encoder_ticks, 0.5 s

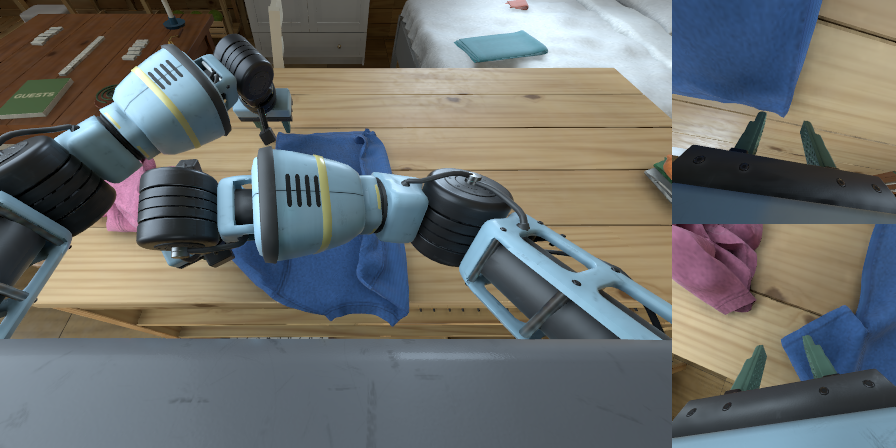R joints 99 -13 -83 91 -129 91 66, 400 203 862, 30 23 -93, 55 -84 -3, 52. L joints 104 20 -73 66 53 -74 46, 723 149 864, 46 0 -89, 0 100 0, 49. Torso joints 377. Base. Head 0 58. Camera 194 0 1264, 53 0 -85, 0 -100 0
3177,1898,1106,3085,578,3088,2799,52,3237,2277,1212,2802,2656,1201,2567,49,377,0,0,2048,2049,2708

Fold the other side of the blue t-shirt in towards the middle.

3159,1902,1085,3077,561,3067,2799,52,3217,2277,1209,2795,2644,1220,2568,49,377,0,0,2048,2049,2708
